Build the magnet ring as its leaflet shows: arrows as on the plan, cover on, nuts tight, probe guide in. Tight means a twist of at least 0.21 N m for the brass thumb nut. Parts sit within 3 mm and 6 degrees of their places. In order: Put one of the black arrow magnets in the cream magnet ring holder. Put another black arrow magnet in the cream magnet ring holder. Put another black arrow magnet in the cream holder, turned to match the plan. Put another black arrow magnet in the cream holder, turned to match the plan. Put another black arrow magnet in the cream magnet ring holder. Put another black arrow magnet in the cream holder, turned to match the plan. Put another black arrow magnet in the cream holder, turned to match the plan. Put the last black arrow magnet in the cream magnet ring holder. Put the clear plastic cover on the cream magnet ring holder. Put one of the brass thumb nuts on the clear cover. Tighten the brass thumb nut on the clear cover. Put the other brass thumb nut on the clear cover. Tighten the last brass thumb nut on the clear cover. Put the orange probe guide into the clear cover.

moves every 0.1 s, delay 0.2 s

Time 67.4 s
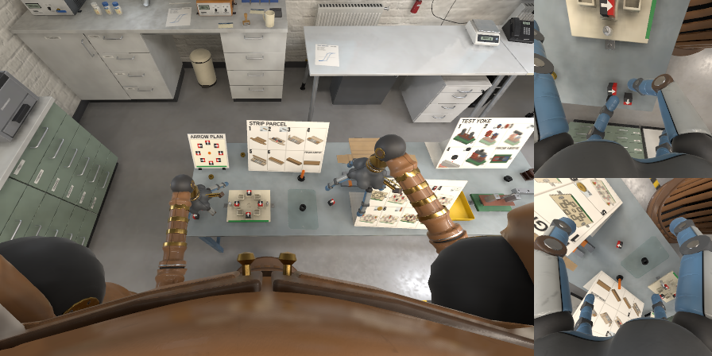C563 R590703342500600500400500500195t500390679i609500679m500609679r391500679e631648248 L423749336504600505582500442030t500525679i646500658m499475679r356500659e428672229 E500563

L474502491498482501500
L476505492498482501500
L480509493499483501500
L485512495499483501500
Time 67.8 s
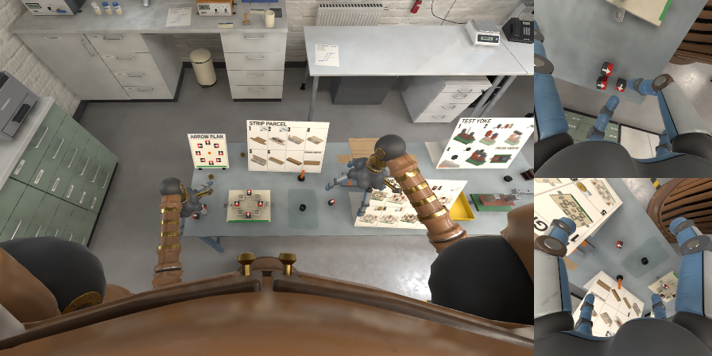C563 R590703342500600500400500500195t500390679i609500679m500609679r391500679e631648248 L413750333502600503593500464030t500525679i646500658m499475679r356500659e429672228 E500563

L490514497498484501500
L494514498498486500500
L497513498499488500500
L498511499500492501500
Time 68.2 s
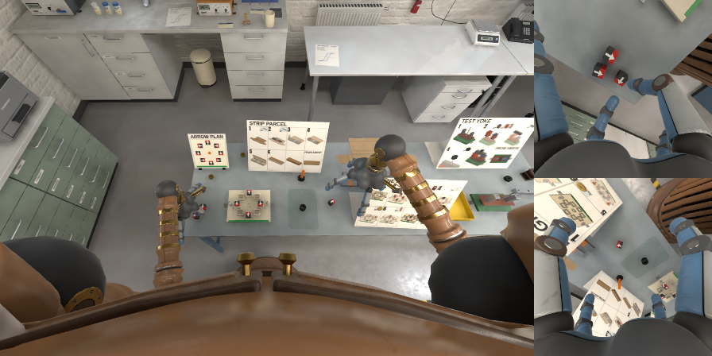C563 R590703342500600500400500500195t500390679i609500679m500609679r391500679e631648248 L407756332500600501599500488030t500525679i646500658m499475679r356500659e431673230 E500563

L499508499500495501500
L500505499500497500500
L500503499
L499502499
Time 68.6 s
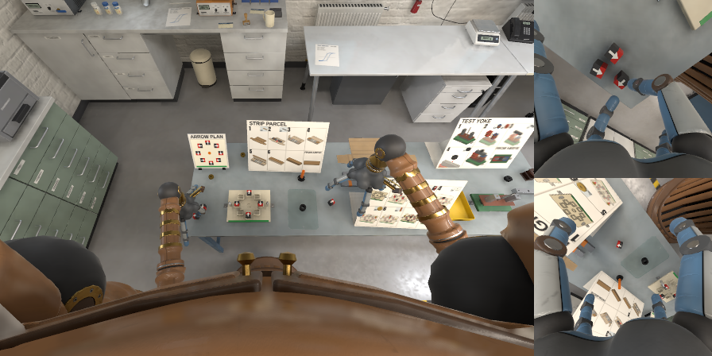C563 R590703342500600500400500500195t500390679i609500679m500609679r391500679e631648248 L407760331500600500600500500030t500525679i646500658m499475679r356500659e431673231 E500563

hold
hold
hold
L500501499
L501502500
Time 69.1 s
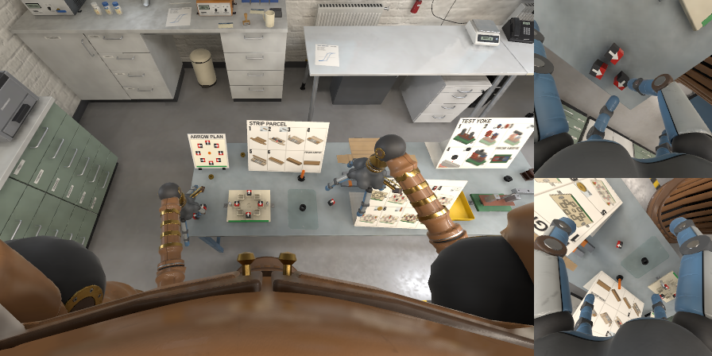C563 R590703342500600500400500500195t500390679i609500679m500609679r391500679e631648248 L407761332500600500600500501030t500525679i646500658m499475679r356500659e432673231 E500563

L501504500
L500505499500501500500
L500505499
L500505499
